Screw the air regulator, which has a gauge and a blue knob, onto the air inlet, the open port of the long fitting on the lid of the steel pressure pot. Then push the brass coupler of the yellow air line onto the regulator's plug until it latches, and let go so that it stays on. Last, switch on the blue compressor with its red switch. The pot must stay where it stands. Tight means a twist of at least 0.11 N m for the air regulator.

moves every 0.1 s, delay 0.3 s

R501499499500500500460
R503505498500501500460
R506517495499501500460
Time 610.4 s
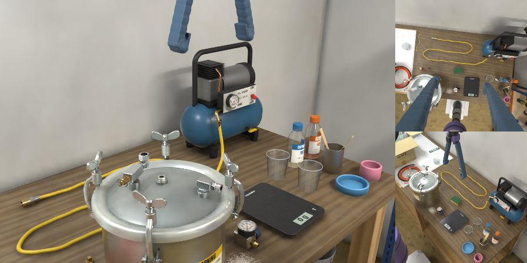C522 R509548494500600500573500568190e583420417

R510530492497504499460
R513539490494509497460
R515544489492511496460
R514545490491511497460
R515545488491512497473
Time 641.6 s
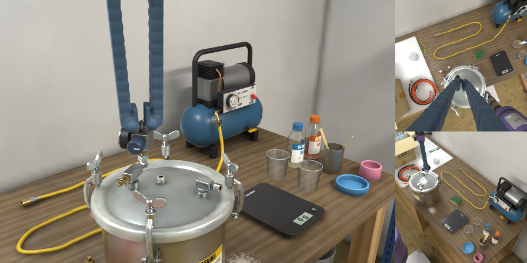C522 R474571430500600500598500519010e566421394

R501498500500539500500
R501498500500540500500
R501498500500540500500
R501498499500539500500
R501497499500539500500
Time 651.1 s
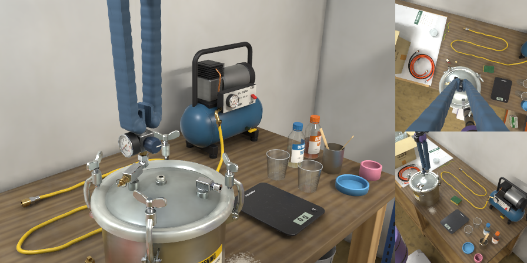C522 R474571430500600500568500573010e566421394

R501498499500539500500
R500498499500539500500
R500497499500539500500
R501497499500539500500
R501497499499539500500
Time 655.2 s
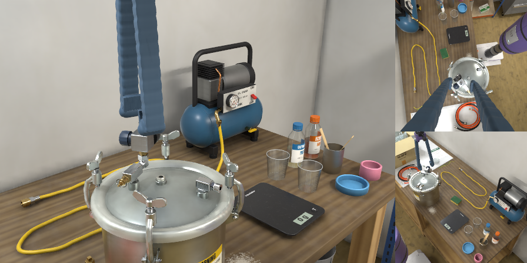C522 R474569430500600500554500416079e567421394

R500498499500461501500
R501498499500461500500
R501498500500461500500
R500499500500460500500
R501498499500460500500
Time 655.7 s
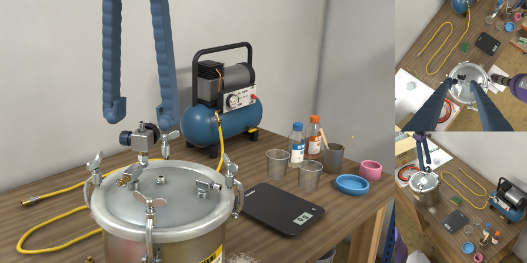C522 R474569430499600500597501476079e567420394

R501498499500461500500
R501498500500461500500
R501498500500460500500
R500498499500461500500
R500498499500461500500
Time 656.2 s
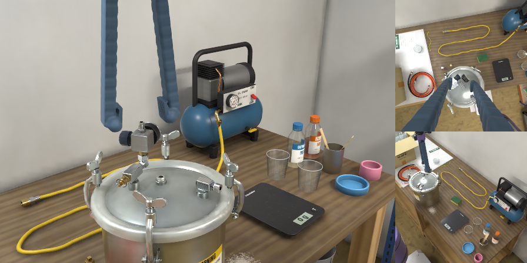C522 R474570430500600500587500549079e567421394

R501498500500460500500
R501498500500461500500
R501498499501473500500
R500498499501489500500
hold
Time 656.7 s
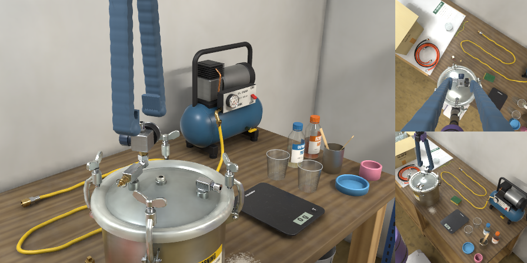C522 R474569430500600499528501596079e566421394

hold
hold
R501498499
hold
R501499499
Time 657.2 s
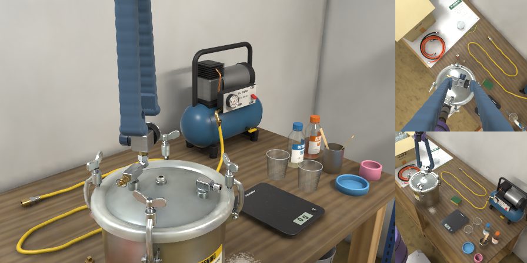C522 R474569430500600500512500599079e566421394

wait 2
R501501501500503501500
R502504503500506501500
R502507504500509500500
R501510504500510500500
R501513503500508500500
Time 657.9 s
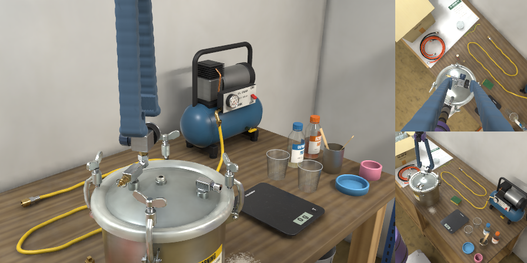C522 R474570430500600500514500599079e567421394

R502513502500505500500
R501512501
R501510500
hold
R501499499
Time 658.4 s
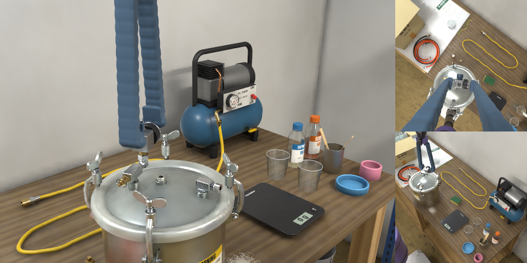C522 R474577432500600500528500596079e564422396

R501498499
hold
hold
hold
R501498499500500500460
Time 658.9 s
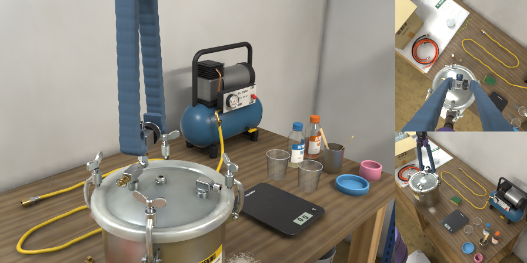C522 R475580432500600500528500596079e563423396

R501498499500500500460
R500498499500500500460
R500498499500500500460
R500498499500500500490
R500498499500500500490
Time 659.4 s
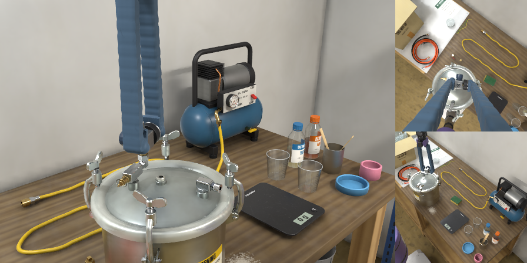C522 R475580432500600500528500596054e563423396

R500498499500504500490
R501498499500510500500
R501498499500514500500
R501498499500516500500
R501498499500516500500
R501498499500516500500
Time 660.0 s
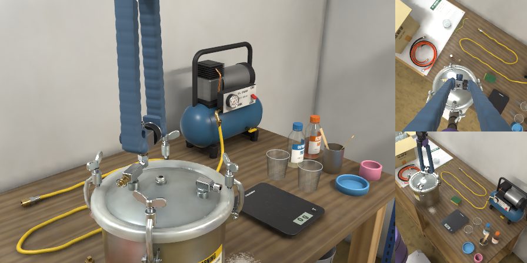C522 R475580432500600500538500593054e563423396

R501498499500516500500
R501498499500516500500
R501498499500515500500
R501498499500513500500
R501498499500509500500
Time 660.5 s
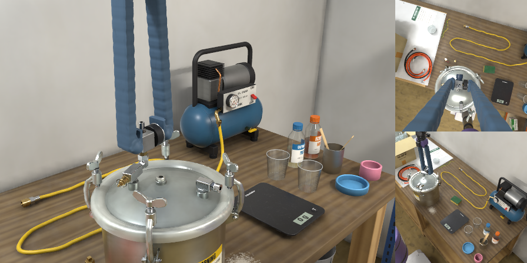C522 R475580432500600500563500578054e564423396

hold
hold
R500498499500502500519
hold
hold
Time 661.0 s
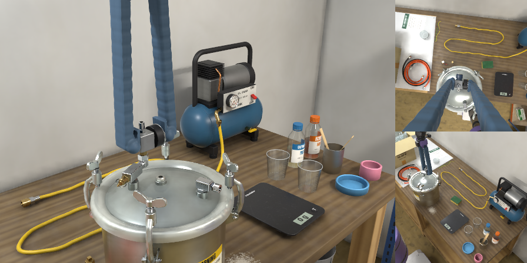C522 R476580431500600500573500568054e564422396

hold
R501496500
R501484500
R499471501500501501500
R491464507500504501500
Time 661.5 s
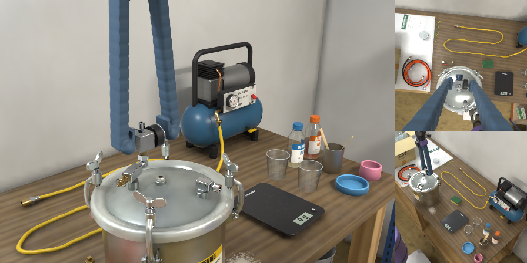C522 R476580431500600500574500567074e564422396

R481467514500508501500
R468486522500513502500
R461504528501517502500
R459512530501518503500
R459515529501518504500
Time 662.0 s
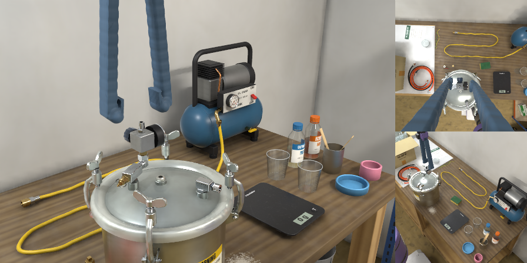C522 R469566436498600500580501560074e566421396

R461515529502518505500
R460515529502518506500
R460517528501518506500
R462520528501518505500
R463523528501518506500
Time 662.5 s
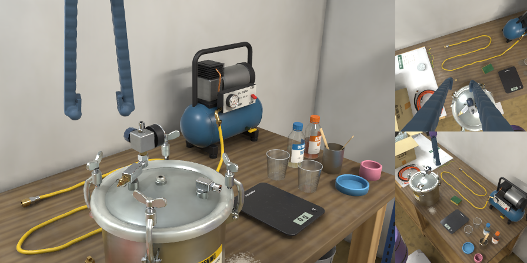C522 R447574452494600502596505529074e549434406

R463524527501518506500
R464525527501518506500
R465527526501517506500
R466530525501518506500
R468531525501518507500
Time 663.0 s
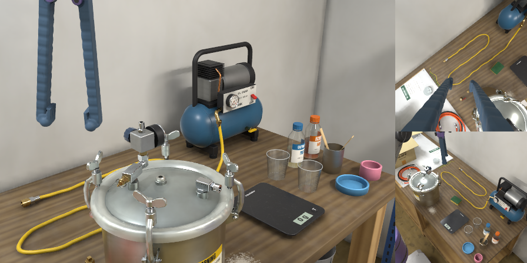C522 R426586467489599504599511495074e533450416

R469533524500518507500
R469535523500518507500
R470537523500518507500
R471537522500517507500
R472537521500517507500
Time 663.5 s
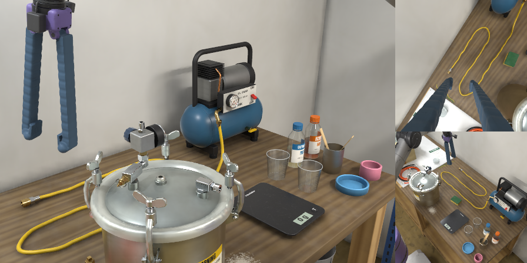C522 R408604481483598508591518462074e520470425

R472538520499518507500
R472541518499518507500
R474541516499517507500
R477538513500513506500
R480534511500510505500
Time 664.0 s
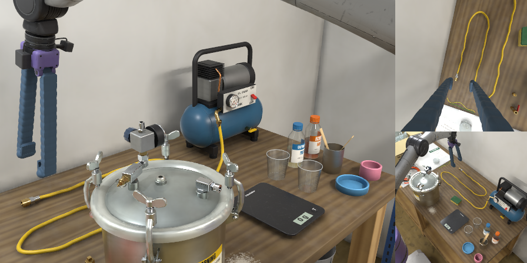C522 R393625492478597511571524433074e510493432

R484528508
R489520506
R494509503
R498501500501500502500
hold
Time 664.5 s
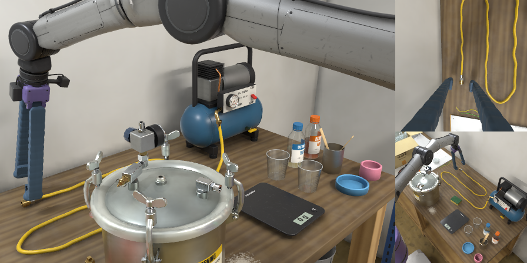C522 R382645499475596513556525421074e503519435

hold
R500503500501497499460
R498507500502494499500
R498512500502492498500
R498512500502491498500
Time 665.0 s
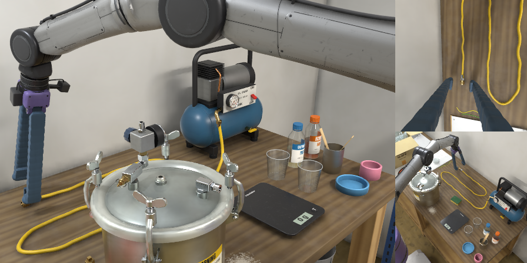C522 R381647499473595514556527421073e503520436

R497515501501494499500
R497514501501498500500
R498510501
R498505500
R499502500
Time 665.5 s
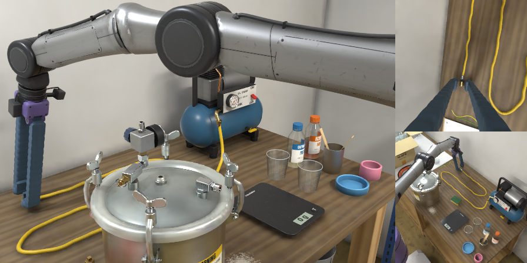C522 R380655500475596513566527430034e501533436

hold
hold
R499501500500500500466
hold
hold
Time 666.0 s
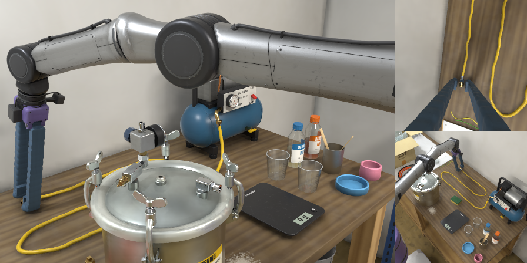C522 R379657500475596514566527430034e500538436

hold
hold
hold
hold
hold
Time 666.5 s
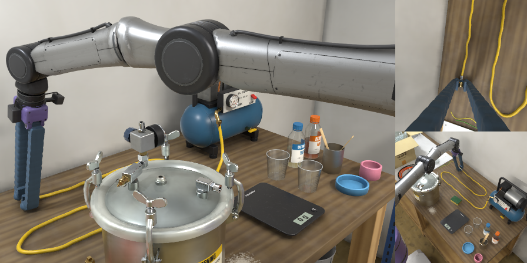C522 R379657500475596514566527430018e500541436

R502498498
R504497496500499500500
R508496491499499498500
R511496488498499497500
R514496484498498496500
R517497482497498494500
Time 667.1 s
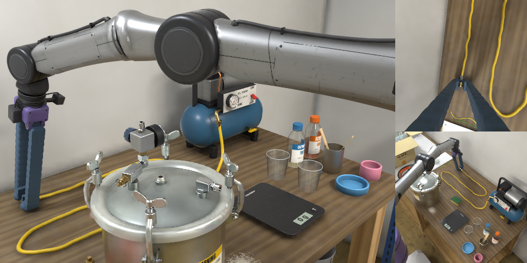C522 R379657499475596514566527430018e501536436

R517497481497498494500
R517500482497498493500
R517499483497498494500
R512502487497498495500
R507501492
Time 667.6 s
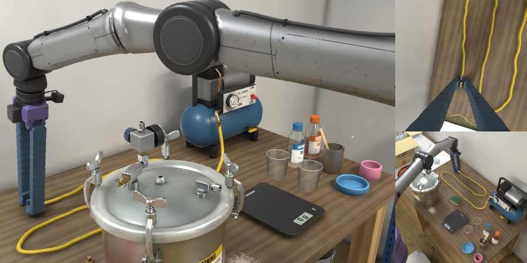C522 R386656492482598510570520432016e500530434

R503502496
hold
hold
R501500499500500500516
R500499499
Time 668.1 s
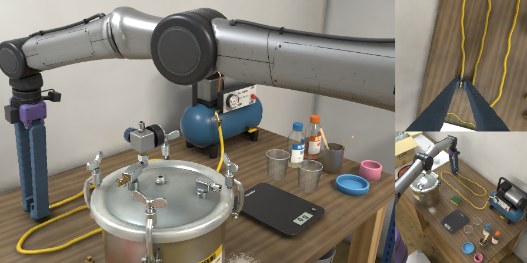C522 R391656486489599506573512433015e499536433

R499500500
R500502500
R500503500
R500503500
hold
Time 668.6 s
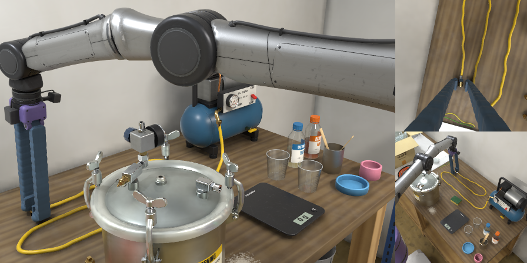C522 R391657486489599506573512433031e499537433

hold
R500502500500500500469
hold
hold
hold
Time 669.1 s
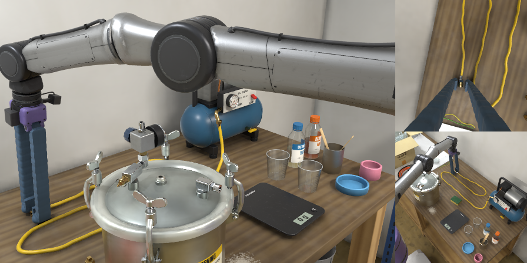C522 R391658486489599506573512433031e499539433

hold
R500501500
hold
hold
R503491497
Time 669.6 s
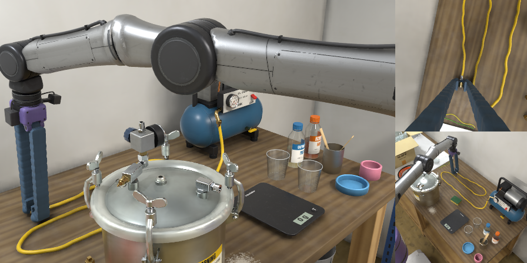C522 R391658486489599506573512433020e499540433

R507482494500499499500
R517480487499498497500
R527487480498497496500
R532492477497496495500
R536494475497495494500
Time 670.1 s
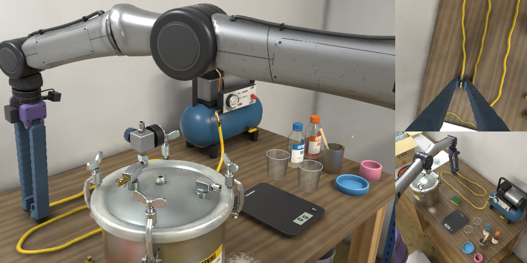C522 R391655486489599506574512434019e499532433

R533501476497496494500
R526508481498497494500
R518513487498498496500
R509513493499499498500
R505509496
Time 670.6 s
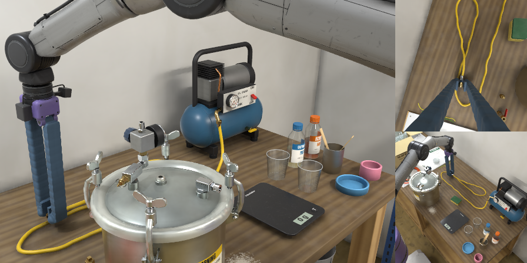C522 R408652474496600502579504439019e503507429

R502503498
hold
hold
R501500499500500499514
R500499499500500500512
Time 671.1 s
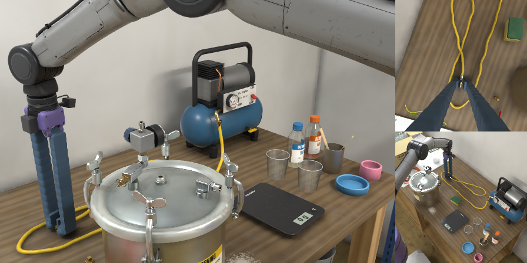C522 R413658470499600501580501441019e503507428

R500500500
R501501500
R501503499
R501503499
hold
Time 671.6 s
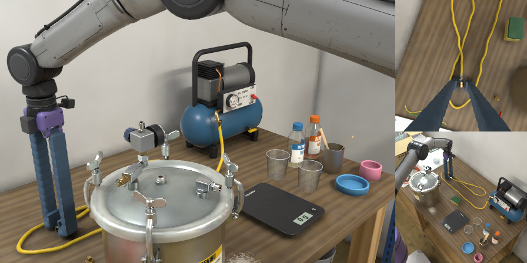C522 R412658470500600500580500441031e503508428

hold
R501502500500500500490
R501502500500500500490
R501502500500500500490
R501502500500500500490
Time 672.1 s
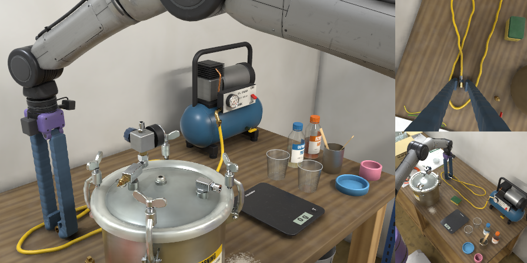C522 R412659470500600500580500441031e503508429

R501502500500500500490
R501502500500500500490
R501501500500500500490
hold
hold
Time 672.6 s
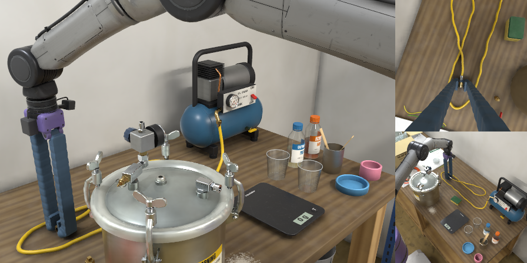C522 R412659470500600500580500441021e502509429

hold
R502493500
R503484501
R503473502500498501500
R504467502501495501500
R505466502502490501500
R504466503503485502500
R504466503504483502500
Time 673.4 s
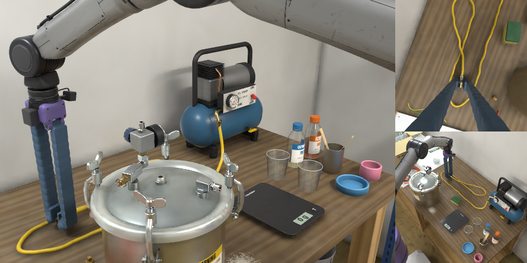C522 R413652471498600501582502443021e504504428

R505466502504482502500
R505467501504482502500
R506467501505483503500
R506468501505483503500
R507468500505483503500
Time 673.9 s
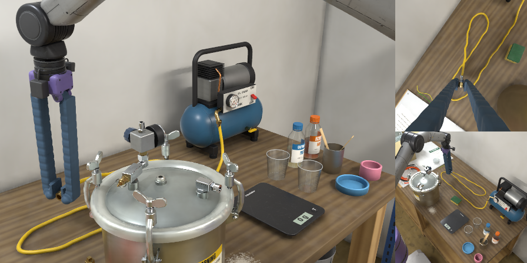C522 R415634473492600506595509470021e511485425

R507469500506483502500
R508469500506484503500
R509469499506484503500
R509470499507484503500
R508470498507484504500
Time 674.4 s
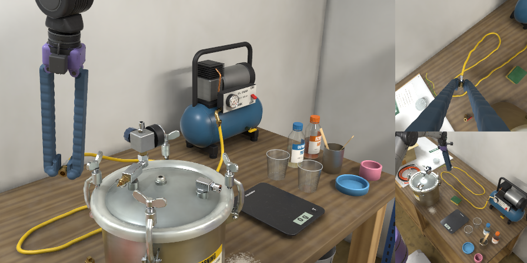C522 R419618473483598513598517504021e522465420

R509471497507484505500
R510471497507484505500
R510472497507484505500
R510473497506485505500
R510474497506486506500
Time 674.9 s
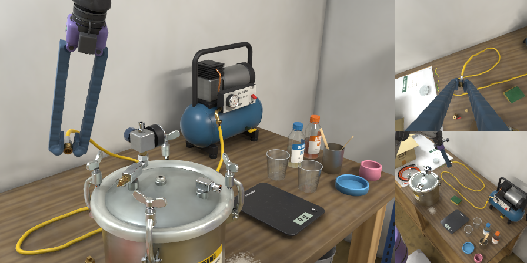C522 R423604473470594518592523533021e536447414

R510477497505487505500
R507481496504490505500
R506484497504491504500
R506486498504492504500
R506486498503493504500
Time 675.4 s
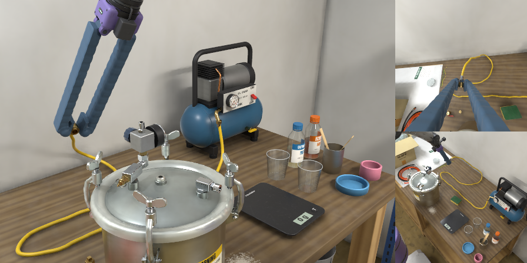C522 R428590471453586519574527561021e552433411

R505489497502494504500
R505489497502494503500
R505489498503494503500
R505489497503494504500
R504489497503494504500
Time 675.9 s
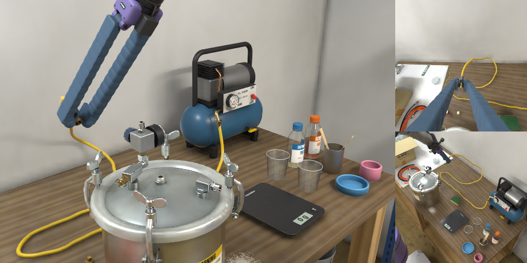C522 R431584470445581517564528572021e560428410

R505489498503493504500
R506488498502493504500
R505489497502494504500
R505488497503494504500
R507486496504492506500
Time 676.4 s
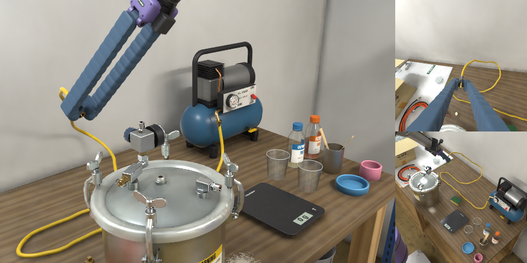C522 R433579469437577515553528580021e566425410

R509483495504490507500
R510481495504489508500
R511480494504487510500
R513479493504486511500
R514478493504485512500
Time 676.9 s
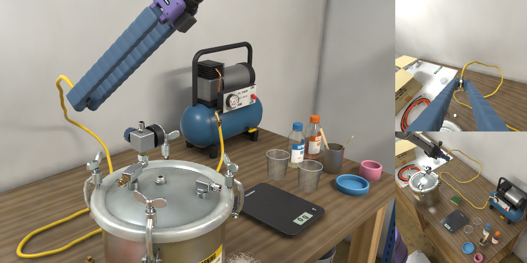C522 R437573468428569509538527588021e572423411

R514479491503485512500
R514481490503485512500
R515482490502485512500
R516483489501486513500
R516485488501486513500
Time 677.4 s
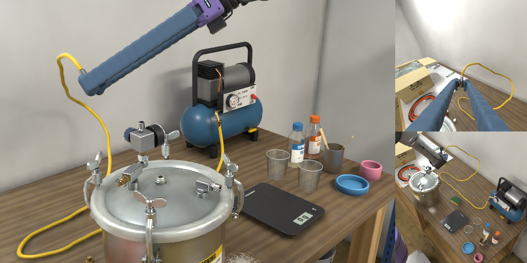C522 R443563464416554496511525596021e580422419

R517486487500485513500
R518488486500485513500
R518492485499485514500
R518494483498485514500
R518496484497485514500
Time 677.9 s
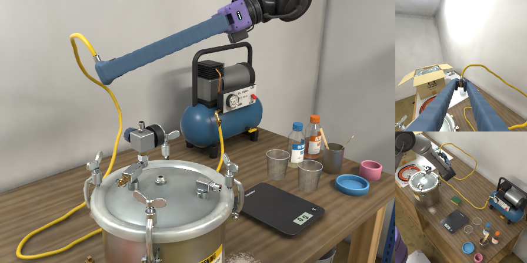C522 R453554458410532472478520595021e582429435

R518497484497486513500
R518498483496486513500
R518498482496486513500
R518499482495486513500
R516499481495486512500
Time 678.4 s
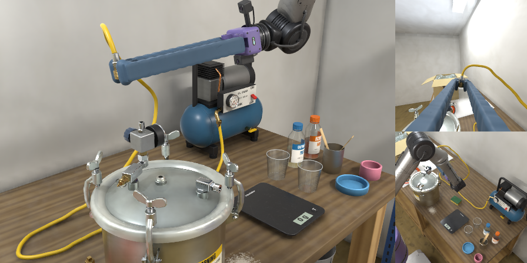C522 R463553449415509448450515585021e579445457

R514500481494487511500
R513500482494488510500
R512499484495491509500
R510500485497494506500
R509500484
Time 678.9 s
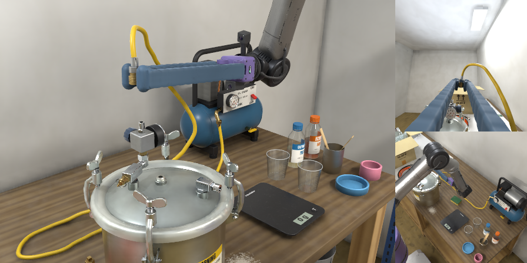C522 R472553440431487429427509568021e569467473

R508500487
hold
hold
hold
hold
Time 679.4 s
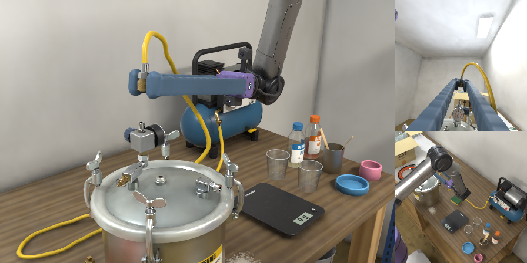C522 R476554433437478425423507563021e564476476

R501505498
R501514498
R500521499
R500523498500500499500
R500519497
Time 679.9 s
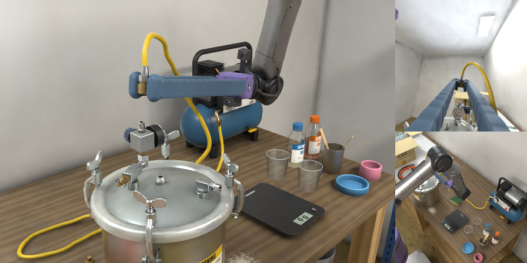C522 R476556433438479424422506562021e564477477

R500513498
R500508498
R499505498
R499503497
R499500496
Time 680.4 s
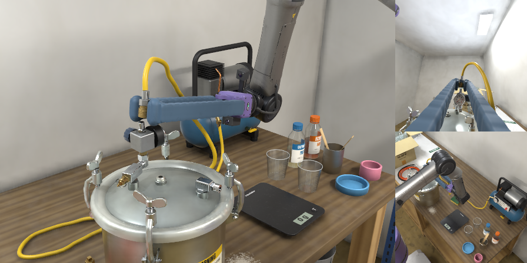C522 R476567432438479425422507562021e561487481

R499499496
R499499496
R500499497
hold
hold
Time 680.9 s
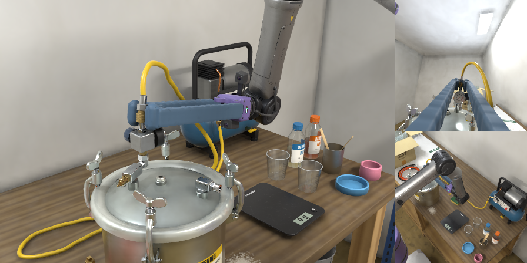C522 R475569431438479425422507563021e560488481

R500498498
hold
R500498498
hold
hold
